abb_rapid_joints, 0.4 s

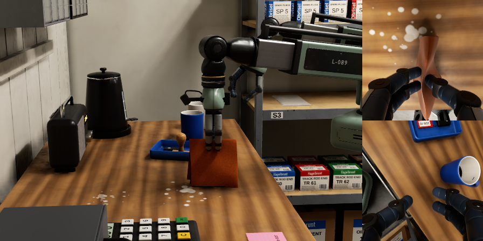R joints -31 100 90 10 -78 14, 536 175 1038, 24 34 -91, 91 24 33, 28, tips 0 -23 146, 12 22 147, -12 22 147. L joints 56 98 80 -2 -97 73, 321 588 995, -2 2 -100, 63 -78 -3, 4, tips 0 12 147, 12 -9 148, -12 -9 148. Torso joints 663. Camera -524 1639 1365, 66 -72 -22, -74 -67 -1
T_ROB_R: MoveAbsJ [-31.4,99.9,90.3,9.8,-77.7,13.6], vmax, fine, tool0;
T_ROB_R: g_MoveTo 27.9;
T_ROB_R: Set_thumb [0.0,-23.1,145.6];
T_ROB_R: Set_index [11.5,22.3,147.1];
T_ROB_R: Set_middle [-11.5,21.6,146.5];
T_ROB_L: MoveAbsJ [56.1,97.8,80.1,-1.7,-97.3,72.8], vmax, fine, tool0;
T_ROB_L: g_MoveTo 3.7;
T_ROB_L: Set_thumb [0.0,11.8,146.5];
T_ROB_L: Set_index [11.5,-9.4,147.7];
T_ROB_L: Set_middle [-11.5,-8.8,148.0];
Set_torso [662.8];

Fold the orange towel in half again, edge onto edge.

T_ROB_R: Set_thumb [0.0,-22.9,145.6];
T_ROB_R: Set_index [11.5,22.4,147.0];
T_ROB_R: Set_middle [-11.5,22.3,146.5];
T_ROB_L: MoveAbsJ [57.6,98.9,77.2,-13.9,-95.3,71.8], vmax, fine, tool0;
T_ROB_L: g_MoveTo 0.0;
T_ROB_L: Set_thumb [0.0,-1.3,141.0];
T_ROB_L: Set_index [11.5,0.4,143.8];
T_ROB_L: Set_middle [-11.5,1.1,143.7];
